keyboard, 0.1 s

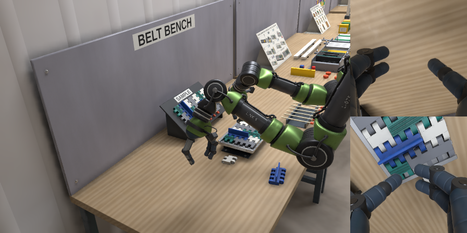R 225 657 1258, 1 100 1, 53 0 -85, 16, tips 0 -17 146, 12 16 147, -12 16 147. L 37 619 914, 0 100 1, -87 0 -50, 50, tips 0 34 146, 12 -33 147, -12 -33 147. Base. Camera 1641, -4 45 89, 100 8 0

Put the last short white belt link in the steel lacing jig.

R> a11 f17 s22 q6 L> x1
